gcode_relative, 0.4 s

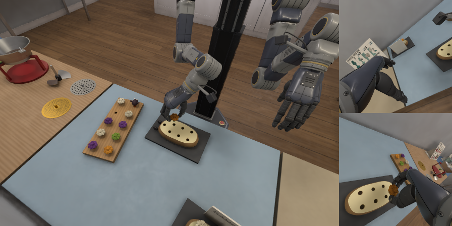R 538 -29 124, 0 0 -100, 70 -72 0, 31, tips 15 24 124, 24 70 125, 6 69 125, -10 43 56, -22 41 51. L 470 296 269, 0 0 -100, -100 0 0, 96, tips 15 12 123, 21 -106 124, 4 -106 125, -13 -107 122, -28 -104 102. Base. Camera 926 132 663, -57 -27 -78, -45 89 2

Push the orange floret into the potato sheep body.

T1 G91 G1 X-9.9 Y68.6 Z-14.9 A0.0 B0.0 C0.0 S15.5
T2 G91 G1 X0.0 Y0.4 Z-0.1
